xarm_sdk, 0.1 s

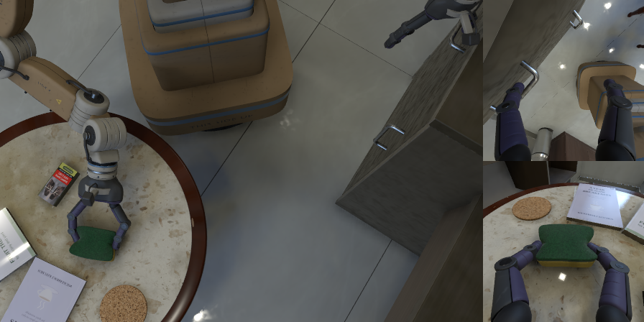R 615 -322 540, 80 -32 -50, -37 -93 -1, 69, tips 0 -41 146, 0 44 147. L 396 397 765, 0 0 -100, 0 -100 0, 126, tips 0 75 146, 0 -74 147. Camera 759 -36 1582, -23 5 -97, 20 98 0
right.set_servo_cartesian([615.1, -322.3, 539.7, -179.1, -59.8, -22.6])
right.set_gripper_position(468)
right.move_thumb(0.0, -41.5, 146.2)
right.move_index(0.0, 44.5, 146.7)
left.set_servo_cartesian([396.1, 396.8, 765.2, 180.0, 0.1, 0.0])
left.set_gripper_position(850)
left.move_thumb(0.0, 74.6, 146.0)
left.move_index(0.0, -74.1, 146.5)

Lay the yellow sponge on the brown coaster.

right.set_servo_cartesian([616.2, -321.0, 540.2, -179.0, -59.7, -22.5])
right.set_gripper_position(366)
right.move_thumb(0.0, -37.1, 145.4)
right.move_index(0.0, 34.7, 146.2)
left.set_servo_cartesian([396.2, 396.9, 765.1, 180.0, 0.1, 0.0])
